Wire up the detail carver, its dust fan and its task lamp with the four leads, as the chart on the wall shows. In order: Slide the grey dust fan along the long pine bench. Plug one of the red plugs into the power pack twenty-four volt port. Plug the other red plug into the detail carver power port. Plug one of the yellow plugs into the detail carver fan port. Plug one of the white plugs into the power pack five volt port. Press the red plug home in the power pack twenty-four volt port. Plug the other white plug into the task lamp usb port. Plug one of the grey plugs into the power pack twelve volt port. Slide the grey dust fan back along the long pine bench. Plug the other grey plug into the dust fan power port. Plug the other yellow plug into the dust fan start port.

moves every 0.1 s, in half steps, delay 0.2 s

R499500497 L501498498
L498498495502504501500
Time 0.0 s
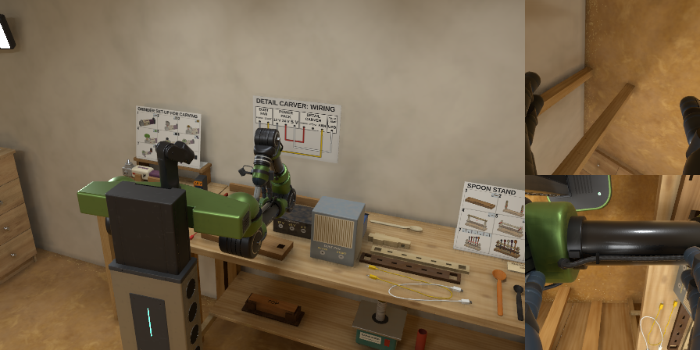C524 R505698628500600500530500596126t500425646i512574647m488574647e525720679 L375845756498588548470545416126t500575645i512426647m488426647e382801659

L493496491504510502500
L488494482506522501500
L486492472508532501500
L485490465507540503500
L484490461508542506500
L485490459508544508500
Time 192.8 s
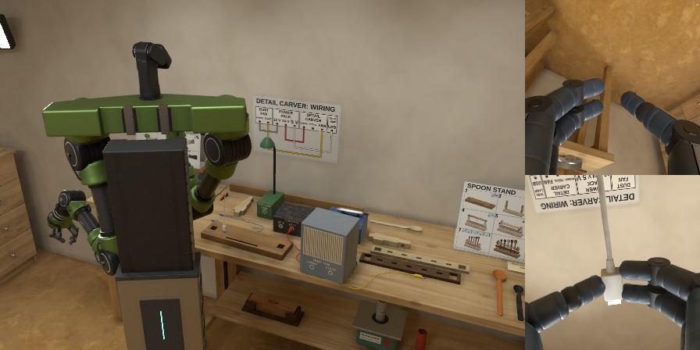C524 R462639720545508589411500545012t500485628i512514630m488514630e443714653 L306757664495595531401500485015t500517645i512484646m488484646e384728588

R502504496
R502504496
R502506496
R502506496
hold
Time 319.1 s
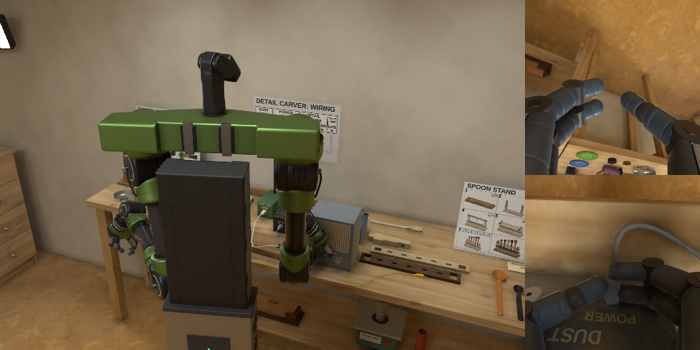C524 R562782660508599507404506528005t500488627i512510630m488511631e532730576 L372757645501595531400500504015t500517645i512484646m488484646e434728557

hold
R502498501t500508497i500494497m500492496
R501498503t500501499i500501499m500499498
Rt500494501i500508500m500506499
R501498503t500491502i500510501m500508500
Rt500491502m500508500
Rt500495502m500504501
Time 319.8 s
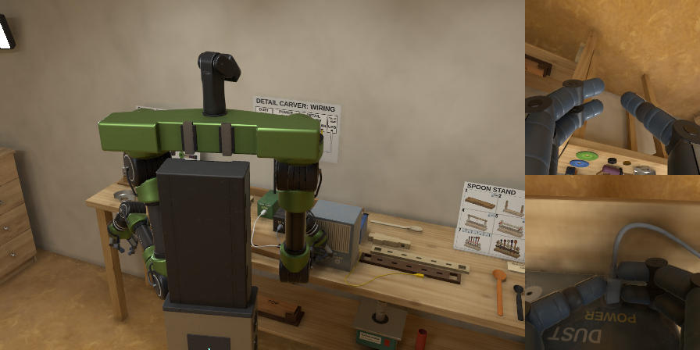C524 R562782661508599507404506528016t500483628i512516630m488516630e532730576 L372757645501595531400500504015t500517645i512484646m488484646e434728557

Rt500498501m500501500
hold
hold
Rt500501500
R499490497
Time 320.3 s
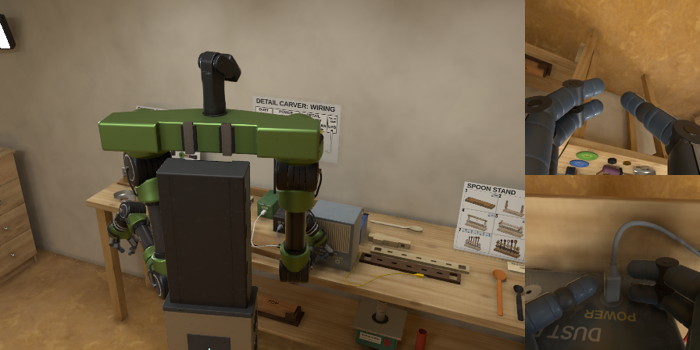C524 R562782661508599507404506528025t500478630i512520631m488520631e532730576 L372757645501595531400500504015t500517645i512484646m488484646e434728557

R498470495
R502452481505500504500t500498500i500502500m500502500
R509438460511502509500
R525438437518506514500t500496500i500503500m500503500
R548444420524510519500
R567458420524510519500t500497500i500503500m500503500
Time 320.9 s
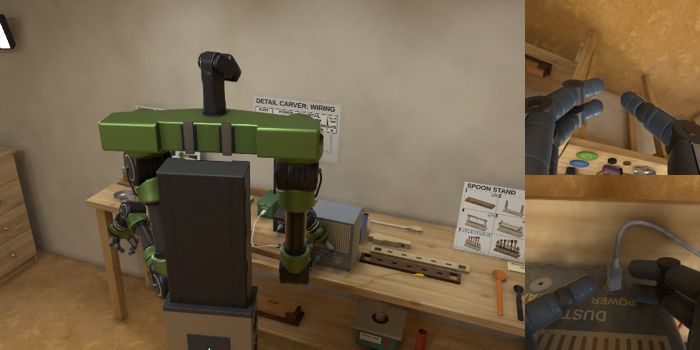C524 R562775658506599510404503529027t500477630i512522631m488522631e532731570 L372758645501595531400500504015t500517645i512484646m488484646e434728557

R583474434519510517500
R593484451510508513500t500497500i500503500m500503500
R603492464505508509500
R608494466501508507500t500497500i500503500m500503500
R611496465501508507500
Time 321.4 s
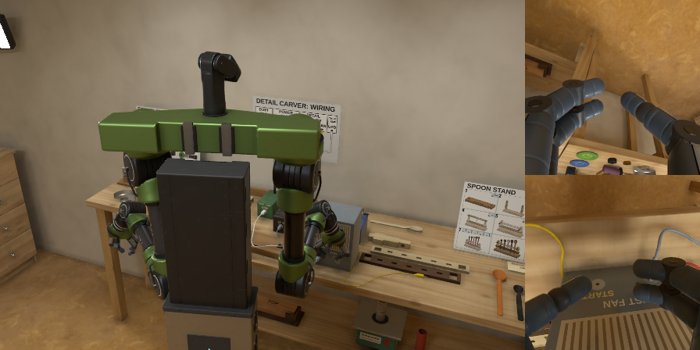C524 R577768644495597523407487534036t500473630i512526631m488525631e530731561 L372757645501595531400500504015t500517645i512484646m488484646e434728557

R610496463501508507500t500498500i500503500m500503500
R608496462501508507500
R607498470501508507500
R608504482499508506500
R610510502498506506500
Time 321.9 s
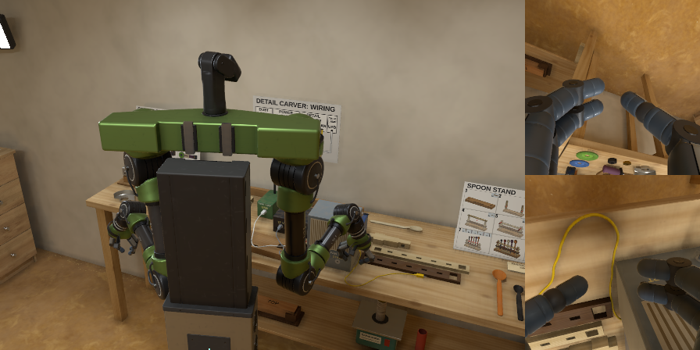C524 R599768638490596525410481539042t500470630i512529631m488529631e535731567 L372757645501595531400500504015t500517645i512484646m488484646e434728557

R614518523498506506500
R609524545498504506500
R597528557497506507500
R579532569
R560534578
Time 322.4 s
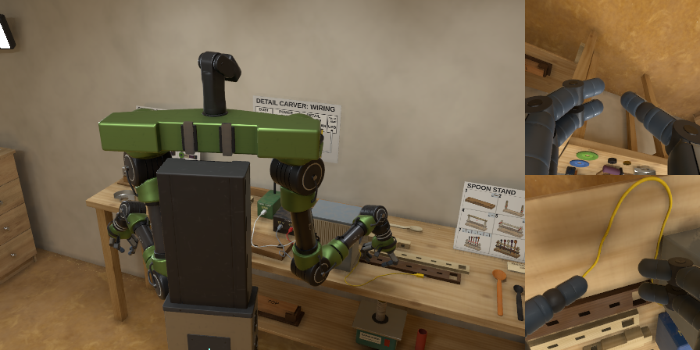C524 R621771641486596524413477542043t500470630i512529631m488529631e551727580 L372757645501595531400500504015t500517645i512484646m488484646e434728557

R542534579
R526530570
R515522550
R508512527
hold
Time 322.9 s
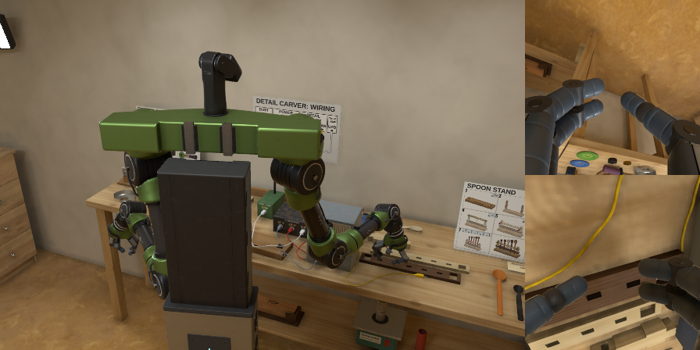C524 R632778655484596523414475544043t500470630i512529631m488529631e562721592 L372757645501595531400500504015t500517645i512484646m488484646e434728557

R499500502
R498498499500500500500
hold
hold
R499506497500498500500
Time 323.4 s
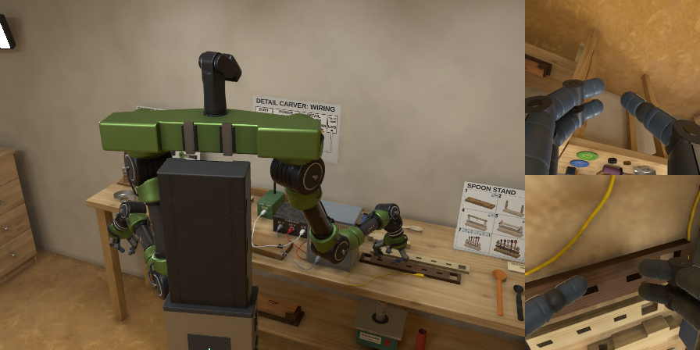C524 R633779658484596523414475544043t500470630i512529631m488529631e563720593 L372757645501595531400500504015t500517645i512484646m488484646e434728556

R497514497500496500500
R497524497500492500500
R495532496500488500500
R495538496500486500500
R495538496500486500500
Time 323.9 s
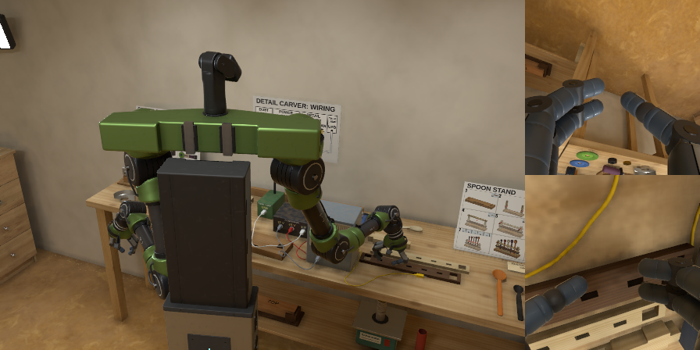C524 R632783658483596522412475541043t500470630i512529631m488529631e563720593 L372757645501595531400500504015t500517645i512484646m488484646e434728557

R495534496500488500500
R497526497
R496516494501494498500
R495506487
R490502478t500499500
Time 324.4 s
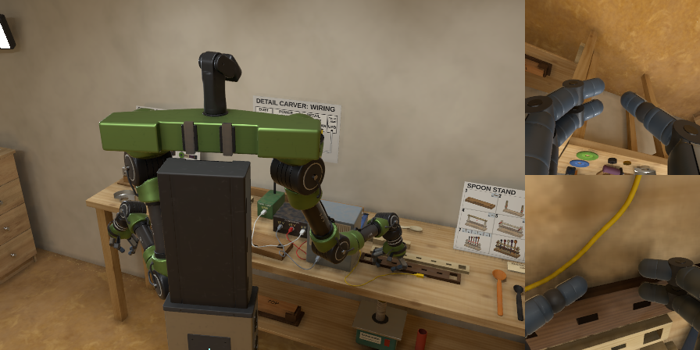C524 R632789657482596521409475534042t500470630i512529631m488529631e563720593 L372757645501595531400500504015t500517645i512484646m488484646e434728557

R488502468
R487502464t500498500
R486502461
R486502461
R486500461t500498501
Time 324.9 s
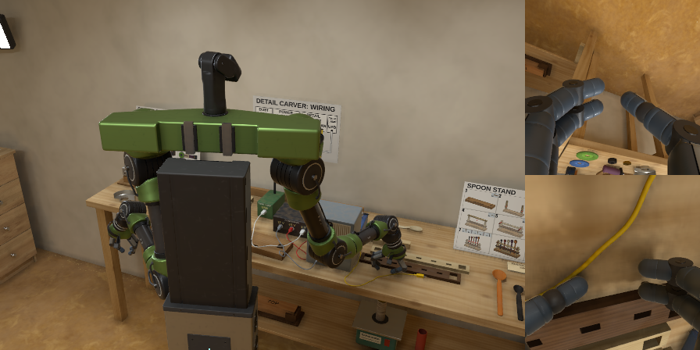C524 R630789652482596521409476533042t500470629i512529631m488529631e560723589 L372757645501595531400500504015t500517645i512484646m488484646e434728557

R486500461t500498501
R488500462
R488500462t500498501
R488500462
R488502462
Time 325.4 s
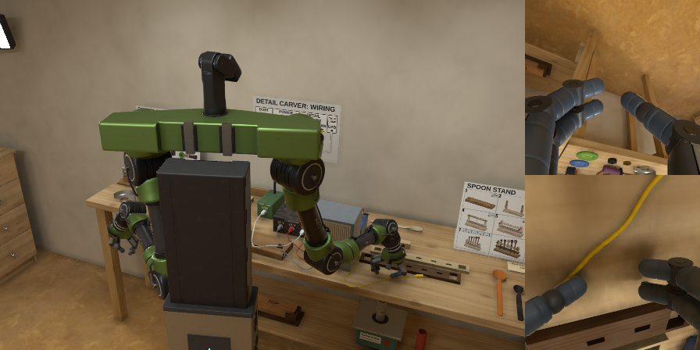C524 R628789645482596521409476533043t500469629i512529631m488529631e556725584 L372757645501595531400500504015t500517645i512484646m488484646e434728557

R488504462
R490504467
R490502472
R493502482
hold
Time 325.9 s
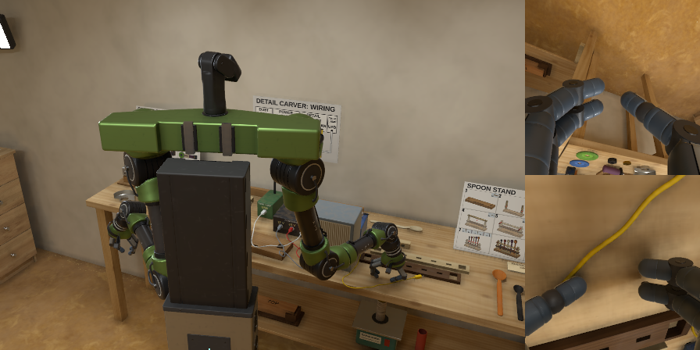C524 R626789639483596521409476533043t500469629i512529631m488529631e552727580 L372757645501595531400500504015t500517645i512484646m488484646e434728557

hold
hold
R493502491
R490502483
R484502476t500499502
R482502471
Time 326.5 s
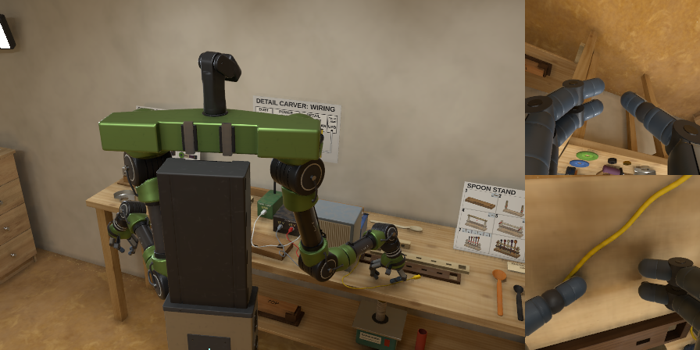C524 R626789638483596521409476533043t500469629i512529631m488529631e551727578 L372757645501595531400500504015t500517645i512484646m488484646e434728557

R479502467
R478504466t500498501
R480504470
R485504474
hold
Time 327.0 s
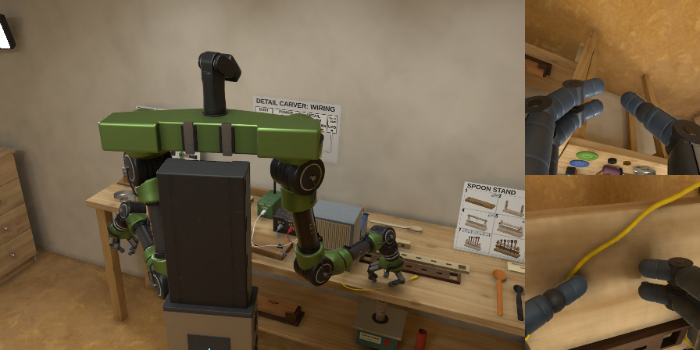C524 R622789632483596521409476533043t500470630i512529631m488529631e547729574 L372757645501595531400500504015t500517645i512484646m488484646e434728557

Rt500498500
hold
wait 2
R497490497t500499501i500499500m500499500
R496476500
R498462506500506500500t500503499i500497499m500498499
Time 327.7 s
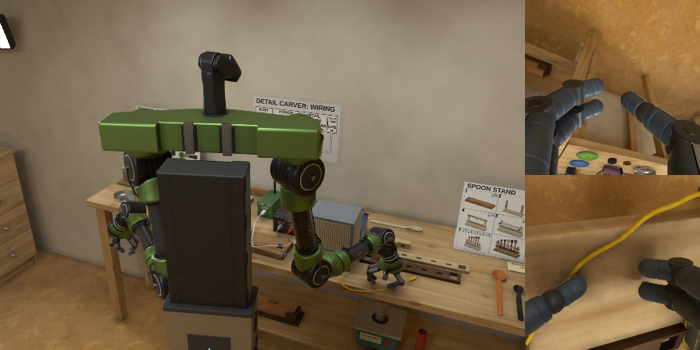C524 R622789631483596521409476533043t500469629i512529631m488529631e545729573 L372757645501595531400500504015t500517645i512484646m488484646e434728557

R500454511498512499500t500507497i500495498m500496498
R503456512497522497500t500503500i500498500m500498500
R509464515495532496500t500502500i500498500m500498500
R517472512494540493500t500499501i500500501m500501501
R524478510492544492500t500503499i500498499m500498499
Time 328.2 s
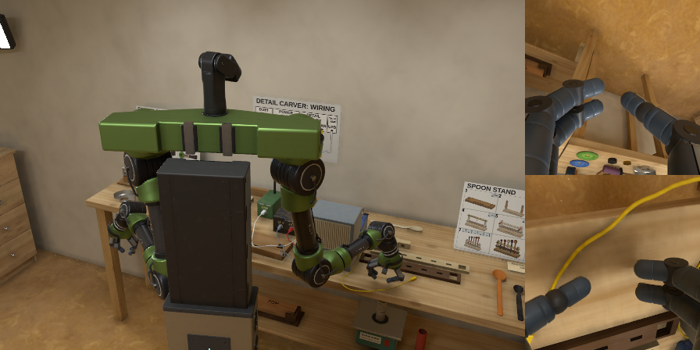C524 R622782632485597521411477540036t500473629i512526630m488526630e546729575 L372757645501595531400500504015t500517645i512484646m488484646e434728557

R532480507492544492500t500501500i500499500m500498500
R538482508492544492500t500502500i500498500
R548484505492544492500t500501501
R554488506492544494500t500503500i500498500m500498500
R561490505492544494500t500501500
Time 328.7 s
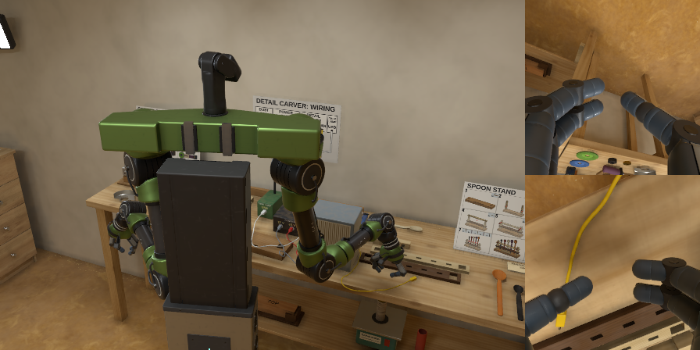C524 R628778634496598519427484566032t500475629i512524630m488524630e552727580 L372757645501595531400500504015t500517645i512484646m488484646e434728557

R564490504492544492500t500503499i500498500m500498500
R559492504492538492500t500500501i500499500
R549494504494530493500t500502500i500498500m500499500
R532496501495518496500t500499501i500500501
hold
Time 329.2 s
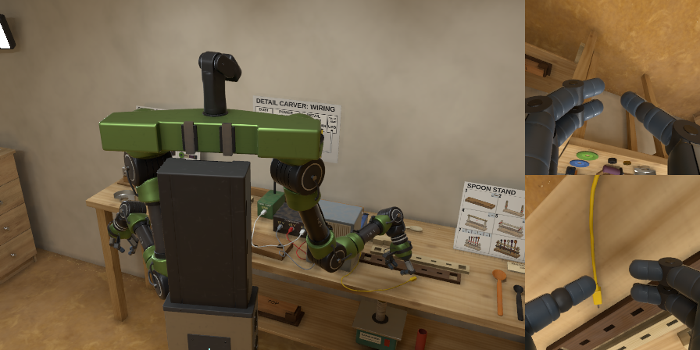C524 R640777635505599514448491585028t500477629i512522630m488522630e562722588 L372757645501595531400500504015t500517645i512484646m488484646e434728557

Rt500499500i500501500
hold
hold
hold
hold
R496498500
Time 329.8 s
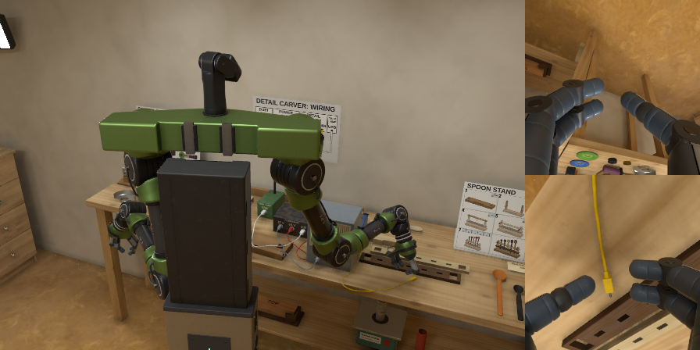C524 R643777635507599512453493588028t500477629i512522630m488522630e564721590 L372757645501595531400500504015t500517645i512484646m488484646e434728557

hold
hold
R496498498
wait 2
R506504501t500501500i500499500
R515510505t500501500i500499500
R529518508500498500500t500503499i500498499m500498500
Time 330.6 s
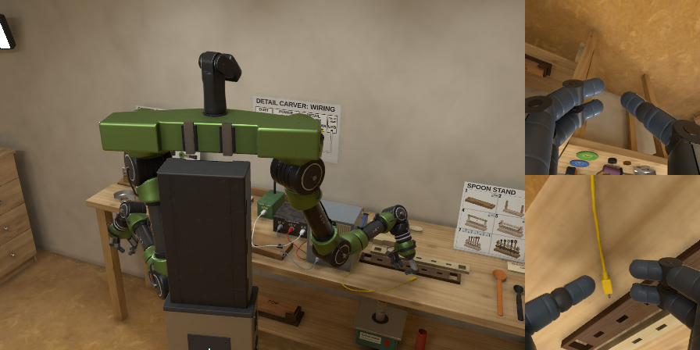C524 R643777636507599512453493588028t500477629i512522630m488522630e564721590 L372757645501595531400500504015t500517645i512484646m488484646e434728557

R538526512500496500500t500502500i500498500
R543530516500494500500t500503499i500498500
R543530516t500500501m500499501
R537524514501496498500t500502500m500499500
R530518511t500500501m500499500
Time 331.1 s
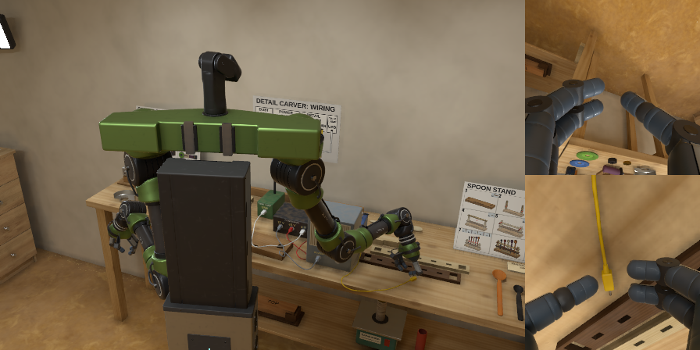C524 R649782638506599512451493587023t500480629i512520630m488520630e571716594 L372757645501595531400500504015t500517645i512484646m488484646e434728557

R517510505
R508504501t500499500
hold
hold
hold
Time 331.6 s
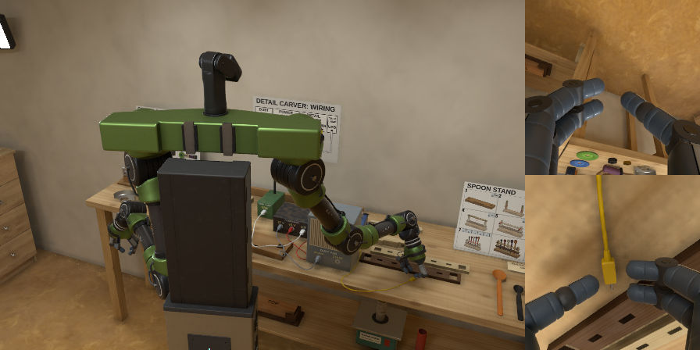C524 R654785640507599512450493586023t500480629i512519630m488519630e574713597 L372757645501595531400500504015t500517645i512484646m488484646e434728557

R496502498
R496508498
R495516496
R495520496
R495524496
R497524497501500498500
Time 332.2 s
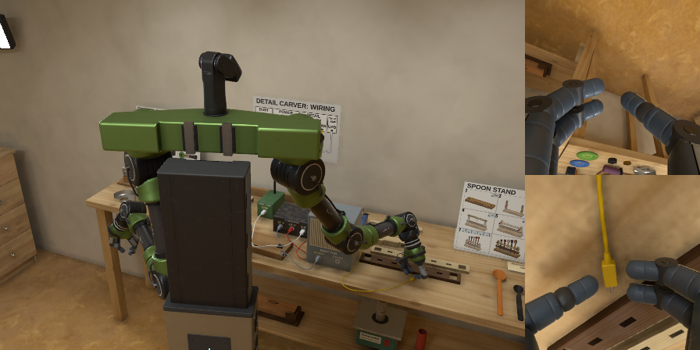C524 R654787640507599512450493586023t500479629i512519630m488519630e575713597 L372757645501595531400500504015t500517645i512484646m488484646e434728557

R497522497
R497518497
hold
Rt500500501
hold
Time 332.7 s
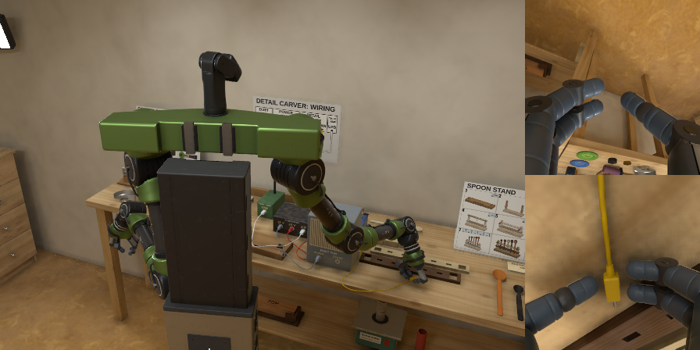C524 R654791639508599512450493586022t500480628i512519630m488519630e575713597 L372757645501595531400500504015t500517645i512484646m488484646e434728557

Rt500499502
Rt500502501i500496500m500496500
Rt500503501m500495500
Rt500504501i500495500
Rt500503501i500495500m500495500
Rt500503501i500495500m500495500
Rt500503501i500495500m500495500
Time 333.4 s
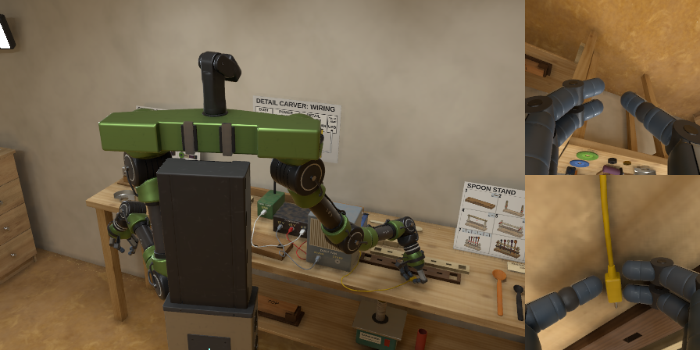C524 R654791639508599512450494586013t500485628i512515630m488515630e575713597 L372757645501595531400500504015t500517645i512484646m488484646e434728557

Rt500498501i500495500m500501500
Rt500499501i500501500m500499500
Rt500503499i500498499m500496498
Rt500508496i500496497m500492496
Rt500511494i500492496m500491495
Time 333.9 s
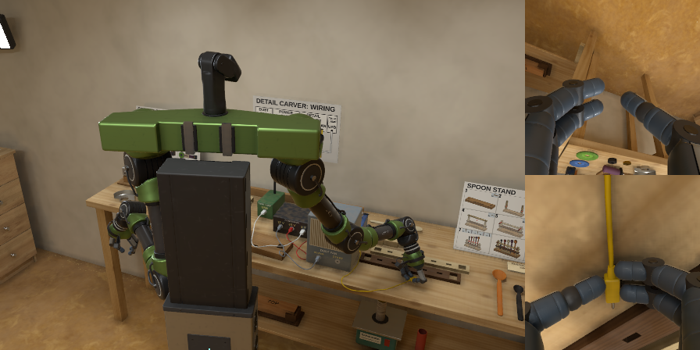C524 R654791639508599512450494586009t500486628i512511630m488513631e575713597 L372757645501595531400500504015t500517645i512484646m488484646e434728557

hold
hold
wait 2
R496498498
R496492498
R497484497
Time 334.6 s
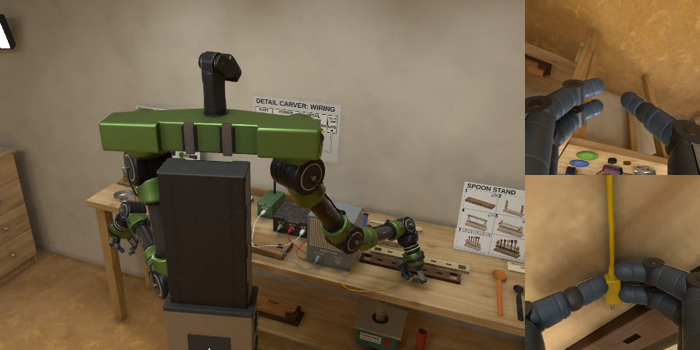C524 R654792639508599512450493586006t500488627i512510630m488511630e575713597 L372757645501595531400500504015t500517645i512484646m488484646e434728557

R497478497
R497470497
R498468499
R498466499
R498468499
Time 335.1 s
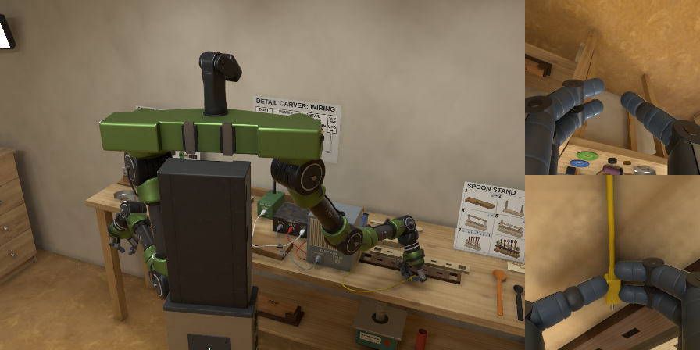C524 R654788639507599512450493586006t500488627i512510630m488512630e574714596 L372757645501595531400500504015t500517645i512484646m488484646e434728557

R498476499
hold
hold
hold
R499498497
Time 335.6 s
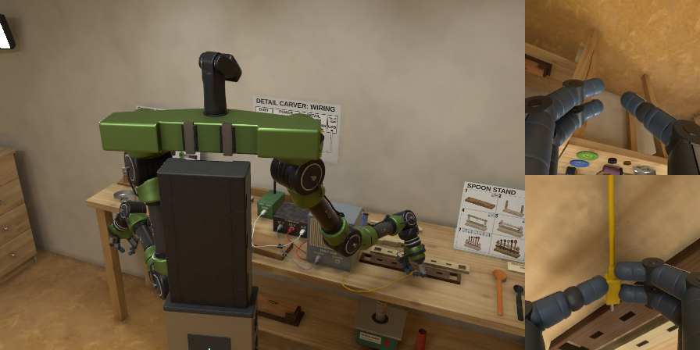C524 R654784639507599512450493586006t500488627i512510630m488512630e573714596 L372757645501595531400500504015t500517645i512484646m488484646e434728557

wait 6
R496496498500498500500
R485488495500494500500
R469476491500490500500
R446464483501484498500
R429454478501478498500
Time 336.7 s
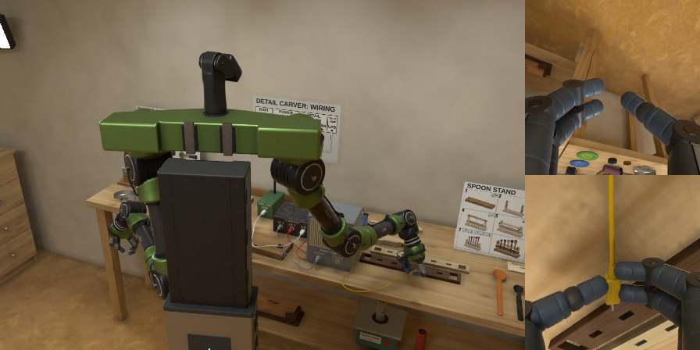C524 R653783639507599512449493586006t500488627i512510630m488512630e573715595 L372757645501595531400500504015t500517645i512484646m488484646e434728557

R417452475501474498500
R413452475498472499500
R409458478498472499500
R408466482498472499500
R406478485500472500500
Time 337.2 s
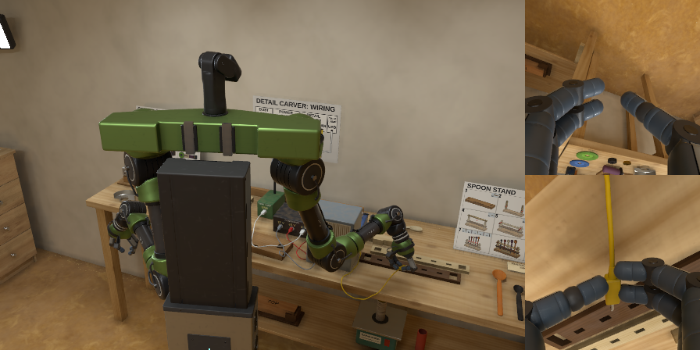C524 R637774635506599513434494575006t500488627i512510630m488512630e556725585 L372757645501595531400500504015t500517645i512484646m488484646e434728557

R405488487500472500500
R403496488499470502500
R402500490499470502500
R398500493499470502500
R397500497499470502500
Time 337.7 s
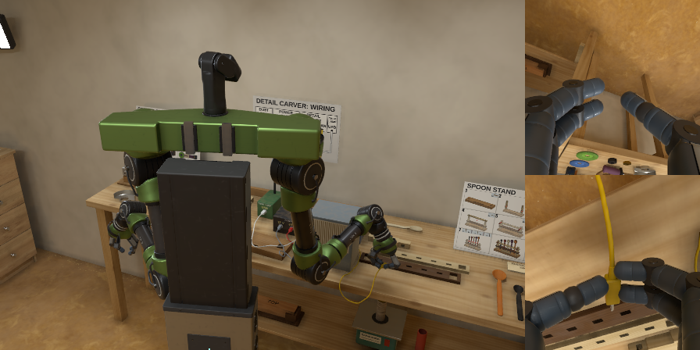C524 R618771633504599514421495561006t500488627i512510630m488512630e542729575 L372757645501595531400500504015t500517645i512484646m488484646e434728557

R397498501499470502500
R399498506499470502500
R401500512498472499500
R403504517496474498500
R406514527494478493500
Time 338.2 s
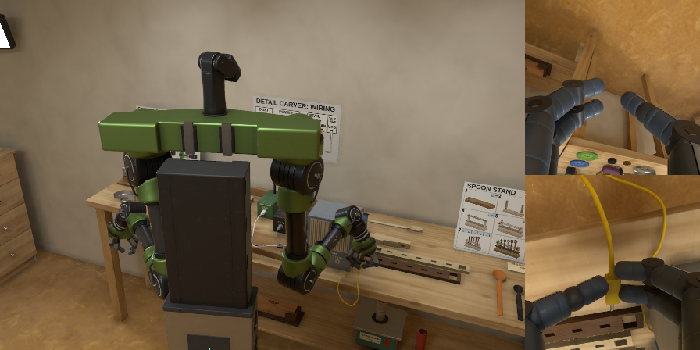C524 R597771634501599513410495543006t500488627i512510630m488512630e532731565 L372757645501595531400500504015t500517645i512484646m488484646e434728557

R408524536491482490500
R420538544490486487500
R434546546491488490500
R458548543494492493500
R478542536497494497500
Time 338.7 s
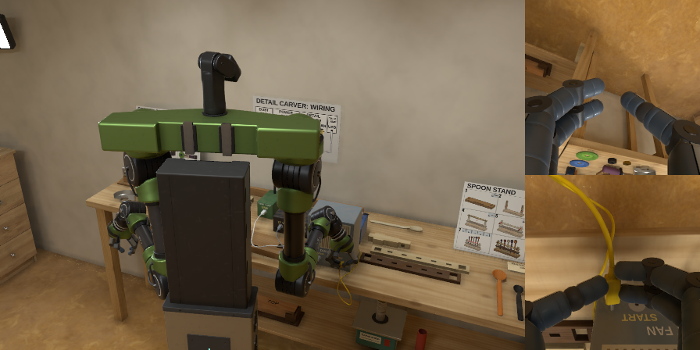C524 R580777642506600507405504531006t500488627i512510630m488512630e531731562 L372757645501595531400500504015t500517645i512484646m488484646e434728557

R490528522
R498514510
hold
hold
hold
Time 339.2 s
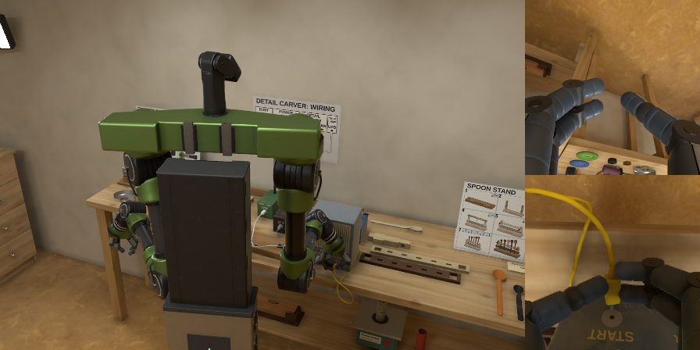C524 R578782646508600506404506529006t500488627i512510630m488512630e532731565 L372757645501595531400500504015t500517645i512484646m488484646e434728557

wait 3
R501500498
hold
hold
R502498501
R504498506
R504498511
R506500511
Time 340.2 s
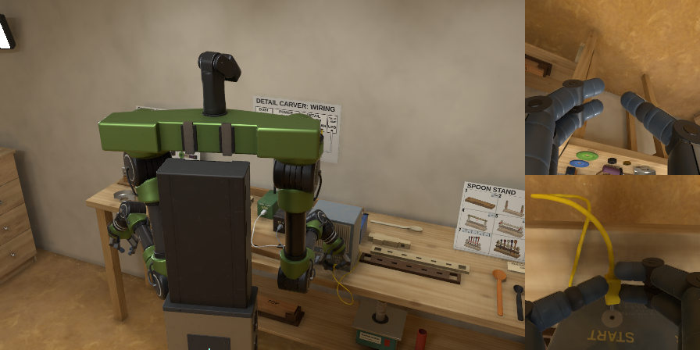C524 R578782647508600506404505529006t500488627i512510630m488512630e532731566 L372757645501595531400500504015t500517645i512484646m488484646e434728557

hold
R503498503
hold
hold
hold
